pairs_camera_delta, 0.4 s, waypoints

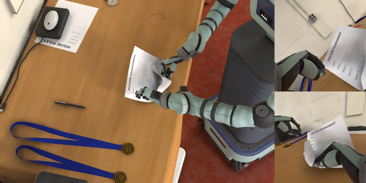R 123 -49 1704, -16 98 14, -98 -17 8, 0, tips 5 36 104, 15 37 104, 5 38 53. L 23 21 1593, -40 22 89, 83 50 25, 2, tips 14 -34 102, 17 -47 104, 3 -51 104. Camera 2253, -6 -49 -87

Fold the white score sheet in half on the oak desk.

R: position x=+13 y=+12 z=+7 rotation rx=-2.7 ry=+2.1 rz=+0.1 thumb thumb_x=+8 thumb_y=+13 thumb_z=-4 index index_x=+1 index_y=-9 index_z=-4 middle middle_x=+0 middle_y=+0 middle_z=+0 | L: position x=-9 y=-21 z=+35 rotation rx=+1.0 ry=-0.2 rz=+0.8 grip=+10 thumb thumb_x=-1 thumb_y=+8 thumb_z=+2 index index_x=+1 index_y=-4 index_z=+2 middle middle_x=+0 middle_y=-1 middle_z=+0
